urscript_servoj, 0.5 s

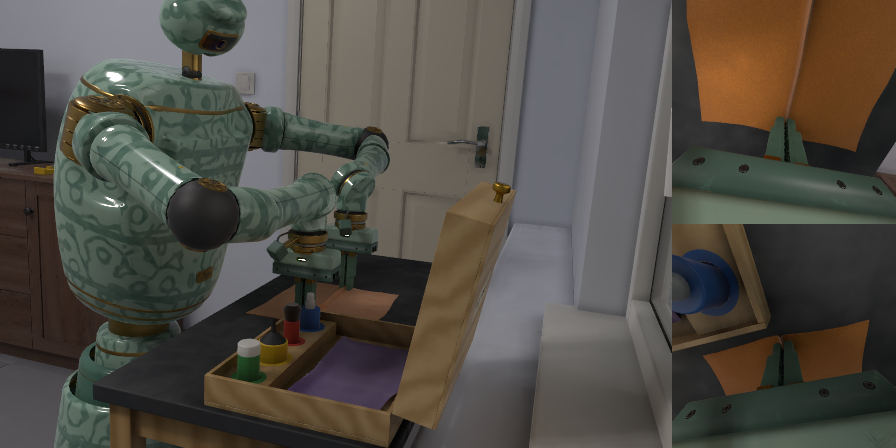R joints 88 29 -91 118 -141 107 -34, 414 -78 14, -1 2 -100, -100 1 1, 3. L joints 97 41 -102 124 103 -92 21, 418 136 14, 1 -4 -100, -100 2 -1, 3. Torso joints 203. Base. Camera 822 -1076 394, -33 92 -19, 94 35 5
servoj([1.5303, 0.5109, -1.5861, 2.0673, -2.4627, 1.8653, -0.5902]) # right
rq_move(248) # right
servoj([1.7005, 0.7084, -1.7769, 2.1591, 1.8033, -1.6084, 0.3728]) # left
rq_move(249) # left
set_torso([0.203])
set_base([0.000, 0.000, 0.0000])

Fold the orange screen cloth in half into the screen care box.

servoj([1.5521, 0.5307, -1.5309, 2.1011, -2.4340, 1.8994, -0.6071]) # right
rq_move(242) # right
servoj([1.7514, 0.7344, -1.7504, 2.1859, 1.8744, -1.6180, 0.3636]) # left
rq_move(243) # left
set_torso([0.201])
set_base([0.000, 0.000, 0.0002])
